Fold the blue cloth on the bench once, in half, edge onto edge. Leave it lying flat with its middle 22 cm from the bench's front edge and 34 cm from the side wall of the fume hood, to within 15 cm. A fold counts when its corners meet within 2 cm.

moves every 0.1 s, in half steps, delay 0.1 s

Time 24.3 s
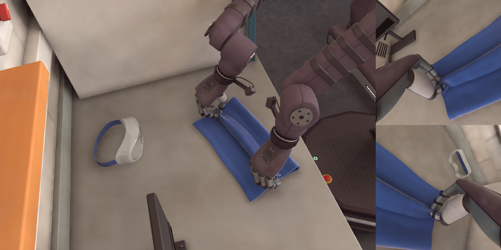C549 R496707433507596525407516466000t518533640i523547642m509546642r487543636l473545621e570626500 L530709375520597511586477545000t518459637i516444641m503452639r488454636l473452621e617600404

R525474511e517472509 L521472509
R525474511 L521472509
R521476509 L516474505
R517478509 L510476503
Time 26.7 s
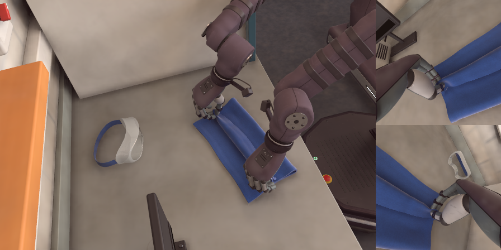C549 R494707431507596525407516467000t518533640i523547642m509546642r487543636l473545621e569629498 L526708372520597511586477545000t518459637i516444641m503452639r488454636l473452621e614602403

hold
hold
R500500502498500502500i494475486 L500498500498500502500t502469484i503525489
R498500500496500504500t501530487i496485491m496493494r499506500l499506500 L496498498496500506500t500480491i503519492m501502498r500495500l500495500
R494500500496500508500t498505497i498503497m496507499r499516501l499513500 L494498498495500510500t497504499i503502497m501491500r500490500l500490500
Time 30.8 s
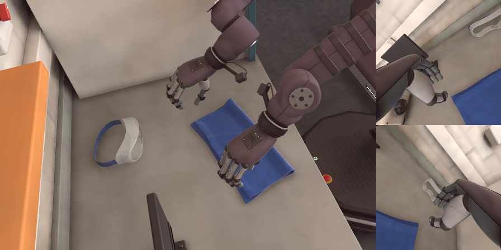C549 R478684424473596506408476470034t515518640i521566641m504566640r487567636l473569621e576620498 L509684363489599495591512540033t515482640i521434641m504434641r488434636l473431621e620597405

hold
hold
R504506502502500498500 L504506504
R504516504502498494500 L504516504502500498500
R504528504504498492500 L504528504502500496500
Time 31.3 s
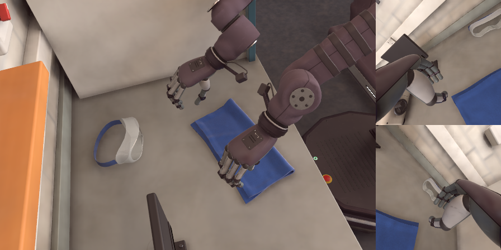C549 R479684423473596506408476469034t515518640i521566641m504566640r487567636l473569621e576620498 L509684363489599495591512540033t515482640i521434641m504434641r488434636l473431621e620597405

R504534506505498490500 L506532504504500494500
R506538506505496488500 L508538506504500494500
R508540508505496486500 L510542503504500492500
R508544508505496486500 L508544506504500492500
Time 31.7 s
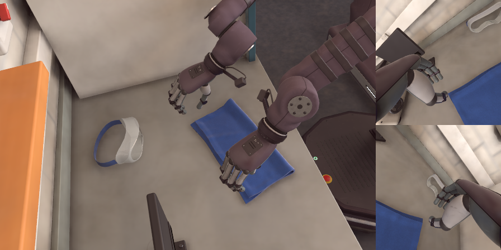C549 R480690424479597509407483467034t515518640i521566641m504566640r487567636l473569621e573623498 L510691364493600497591508540033t515482640i521434641m504434641r488434636l473431621e618599405

R508546508507496486500 L508546504504500492500
R506546506507496486500 L508546504504500492500
R508546506505496486500 L508544506502500492500
R506540506505496486500 L508540506502500494500
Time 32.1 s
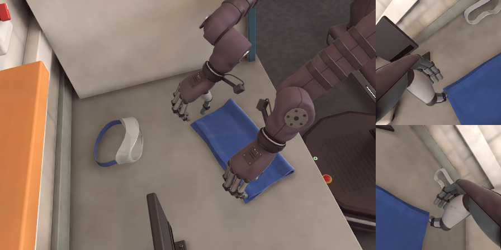C549 R481699425488598513407493464034t515518640i521566641m504566640r487567636l473569621e570628498 L512699364498600500592502540033t515482640i521434641m504434641r488434636l473431621e615602403

R508536506505496488500 L506536506502500494500
R506532504503496490500 L506530504502500494500
R506526504504498492500 L504526504502500496500
R504516504 L504514502502500498500
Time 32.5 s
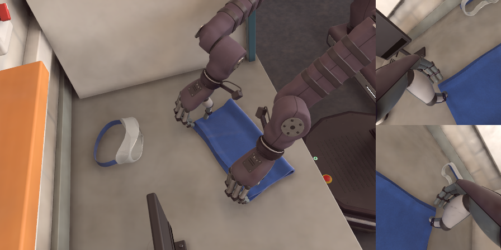C549 R483706426496599516408502462034t515518640i521566641m504566640r487567636l473569621e567634497 L513707365503600501592497540033t515482640i521434641m504434641r488434636l473431621e611604403

L504506502
hold
hold
hold
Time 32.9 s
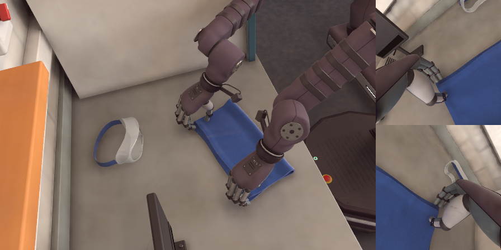C549 R483709426498599517408504462034t515518640i521566641m504566640r487567636l473569621e566636497 L514709365504600502592496540033t515482640i521434641m504434641r488434636l473431621e611605402

R502500502e502500496 L500500502
R502502502e502500496 L502502502498500502500
R502506502498500502500e502500496 L502506502
R502508502 L502508504498500504500
R500508502498500504500 L502506504
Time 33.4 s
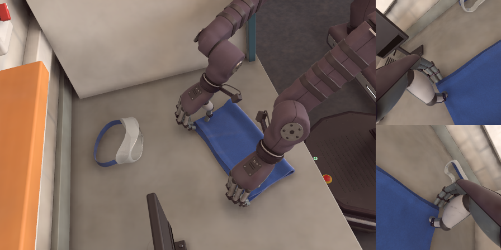C549 R483709426497599516408504462034t515518640i521566641m504566640r487567636l473569621e567635496 L514710365503600501592497540033t515482640i521434641m504434641r488434636l473431621e610605403

R500504502 L502504504
hold
hold
hold
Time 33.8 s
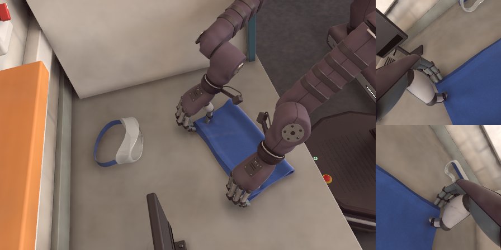C549 R483710425496599516408502462034t515518640i521566641m504566640r487567636l473569621e567635496 L514711365501600501592498540033t515482640i521434641m504434641r488434636l473431621e609605404

Lt501493500
hold
Rt501500500
hold
hold
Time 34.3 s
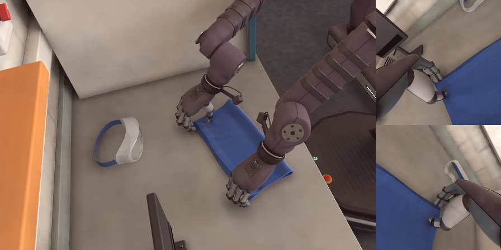C549 R483710426496599516408502462034t515518640i521566641m504566640r487567636l473569621e567635496 L514711365502600501592498540027t516476640i521434641m504434641r488434636l473431621e609605404

hold
hold
hold
hold
Rt501509500
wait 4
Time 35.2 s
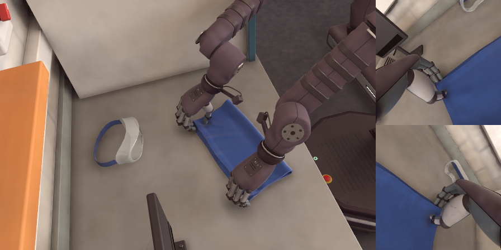C549 R483710426496599516408502462026t515525640i521566641m504566640r487567636l473569621e567635496 L514711365502600501592498540027t516476640i521434641m504434641r488434636l473431621e609605404

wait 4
Li500510500m500511500r500510500l500511500
hold
Li500509500
hold
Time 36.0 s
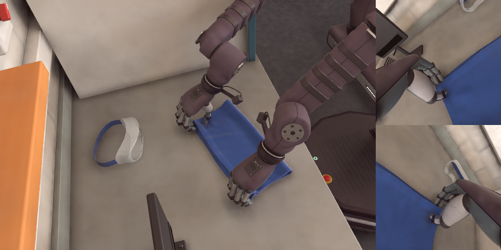C549 R483710426496599516408502462026t516526640i521566641m504566640r487567636l473569621e567635496 L514711365502600501592498540019t516476640i521441641m504442641r487441636l472439621e609605404

hold
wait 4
Ri500491500m500491501r500491500l500491500
hold
hold
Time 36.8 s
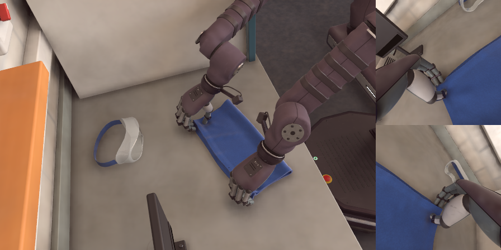C549 R483710426496599516408502462024t516526640i521565641m504565641r487565636l473567621e567635496 L514711365502600501592498540017t516476640i521444641m504444641r488444636l473442621e609605404

hold
Rm500499499
hold
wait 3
R502498502498500506500 L502500502496498506500
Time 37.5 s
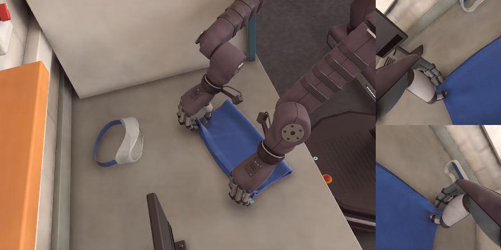C549 R483710426496599516408502462016t516526640i521558641m504557640r487558636l473560621e567635496 L514711365502600501592498540017t516476640i521444641m504444641r488444636l473442621e609605404

R504498502495500512500 L504498502495500512500
R504496504493500516500 L504498506493500514500
R504496504493500516500 L506496504493500516500
R504494504493500516500 L504496506493500516500
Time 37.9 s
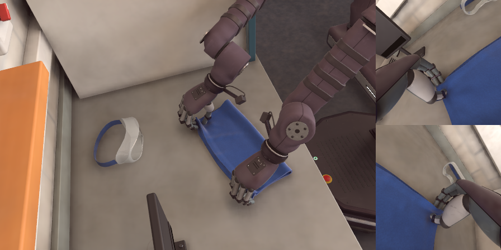C549 R483710426489599513408495462016t516526640i521557641m504557640r487558636l473560621e568631497 L514711365495600498591505540017t516476640i521444641m504444641r488444636l473442621e608604409

R504494504495500514500 L504494504493500516500
R504496504497500510500 L504494502
hold
L502496502498500502500
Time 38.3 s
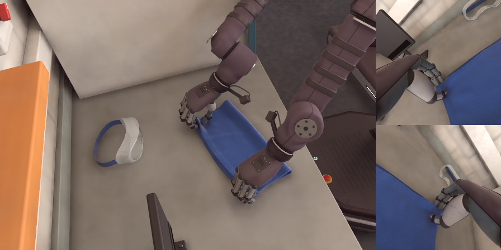C549 R483710426482598510408487462016t516527640i521557641m504557640r487558636l473560621e571626497 L514710365487599495591514540016t516476640i521444641m504444641r488444636l473442621e605603420

hold
R502498502
L500498502
R502498502498500502500 Le491504511
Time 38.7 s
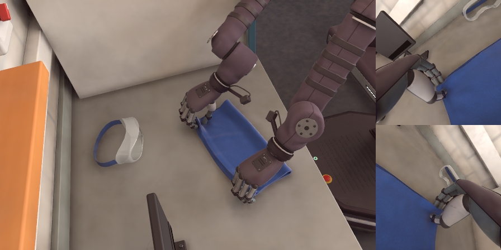C549 R483709426481598510408486462016t516527640i521557641m504557640r487558636l473560621e572626497 L514710365486599494590515540016t516476640i521444641m504444641r488444636l473442621e604603421

R502498502494498506500 L502498502496500508500
R506498504491498513500 L506498504495500514500
R508496506489498517500 L506496506491500521500
R508496506489500519500 L508494504491500521500
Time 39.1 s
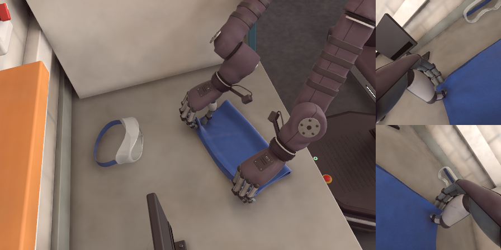C549 R483709426476597506410480462015t516527640i521557641m504557640r487558636l473560621e573624497 L514710365481598492590521540016t516475640i521444641m504444641r488444636l473442621e601604427

R506496504489500519500 L506494504489500521500
R506498504489500519500 L508496504489500521500
R508498504489498519500 L506496506489500521500
R508496506489498519500e564492430 L506496504491498521500
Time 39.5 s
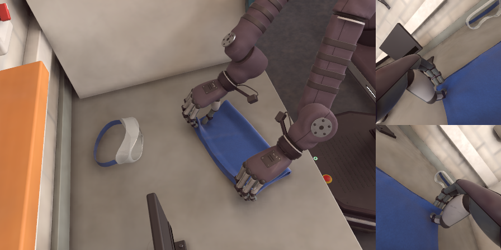C549 R483709426465594499413467464015t516527640i521557641m504557640r487558636l473560621e580619492 L514709365468594486586535538016t516475640i521444641m504444641r488444636l473442621e597607437

R506494504e549498443 L506496502495498514500
R504496502496500506500e526502469
hold
hold
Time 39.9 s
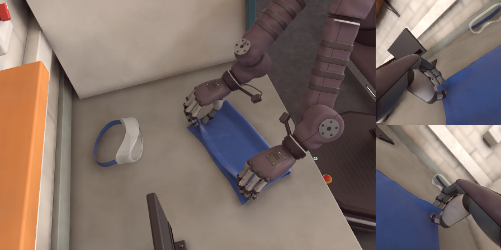C549 R484708426459591495416460464015t516527640i521557641m504557640r487558636l473560621e589617483 L514708365461591483583542537016t516475640i521445641m504444641r488444636l473442621e594610442

R502498502
Rt499505500i500494499m500496500r500495500l500494500 Lt499496500i500506500m500505500r500505500l500505500
hold
Ri500494500m500495500r500495500l500494500 L500498502t500496500i500506500m500505500r500505500l500506500
Rt500504500i500496500m500495500r500495500l500494500 Lt500495500i500506500m500505500r500505500l500506500
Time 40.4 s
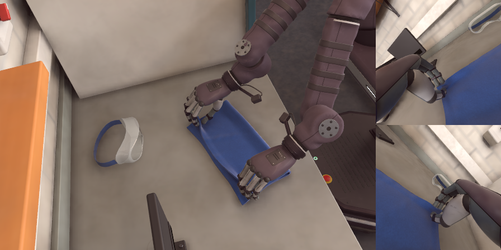C549 R484708426459591495416460464008t515531640i521553640m504554640r487554636l473556621e589617482 L514709365461591483583542537009t515473640i521449641m504448641r487447636l473445621e594610442

Rt500504500i500496500m500495500r500495500l500494500 Lt500495500i500506500m500505500r500505500l500506500
Rt500504500i500495500m500495500r500495500l500494500 Lt500494500i500507500m500506500r500505500l500506500
Rt500505500i500495500m500495500r500495500l500495500 Lt500493499m500506499r500505500l500504500
Rt500506499i500494499m500495500r500495500 Lt501489497i498508497m500504498r500505500
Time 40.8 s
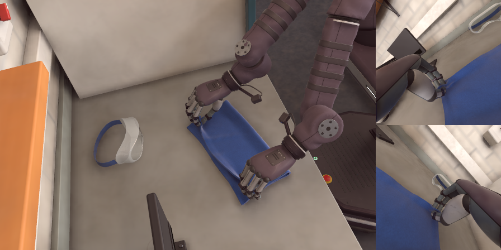C549 R484708426459591495416460464001t515533640i521549641m504548641r487548636l473548621e589617482 L514709365461591483583542537003t515471641i522453642m504453642r487453636l472453621e594610442

Rt500503499i499493499m500494500r500495500 Lt502473490i497516491m501508495r500503500
Rt501514496i498492497m500496498 Lt504459482i495523487m501511493
Rt503530489i497485492m501493495 Lt505456479i494525485m501512493
Rt505544480i496478487m501490493 Li492524486
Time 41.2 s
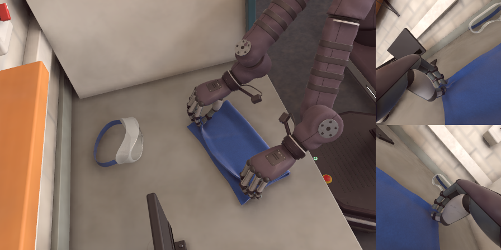C549 R484708426459591495416460464000t515531641i521546642m504544642r487542636l473545621e589617482 L514709365461591483583542537000t517469640i525455642m505456640r487458636l472455621e594610442

Rt506544478i496476486m501488493
Lm500511494
Rt506542478m502487493 Lt504457479m500512494
R502496504500502498500 L504496502500500498500
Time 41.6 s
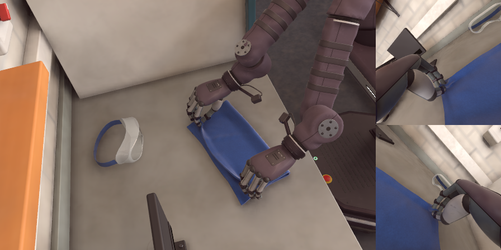C549 R484708426459591495416460464000t514536640i522546641m502546641r487542636l473545621e589617482 L514709365461591483583542537000t516467640i523454642m505456640r487458636l472455621e594610442

R506492504502502496500t506542478 L506490504502500496500
R508484506504502492500 L508484506504500492500
R512478507507500490500 L510478507505500488500
R512474507507500488500 L512474507507498486500
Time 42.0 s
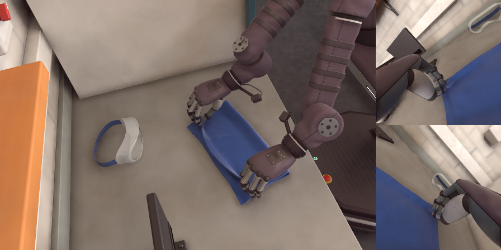C549 R485707426461592496414462465000t515536640i522546642m504546641r487542636l473545621e587616486 L515708365464592484584540538000t516467640i523454642m507456641r487458636l472455621e596608441

R514472507509502485500 L512472507507498484500
R516472507509502483500 L514470507507498482500
R518470507509502481500 L517468509509498481500
R521468509509500479500 L519466509509498481500
